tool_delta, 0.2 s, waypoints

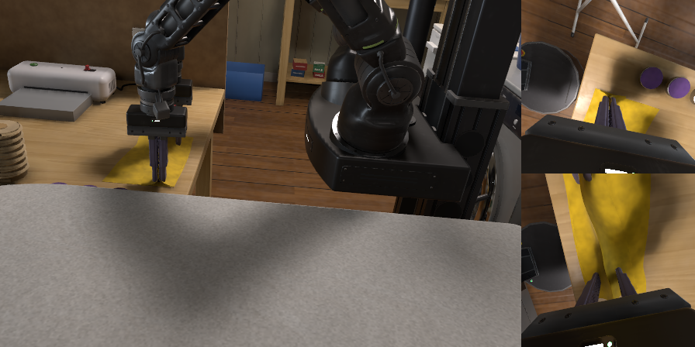R -185 492 1048, 1 100 0, -100 1 -6, 35. L -173 490 867, 0 100 -1, -100 0 -6, 2. Camera 509, 4 48 88, 100 -7 0

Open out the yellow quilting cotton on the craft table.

R500499499 L500500500500500500504
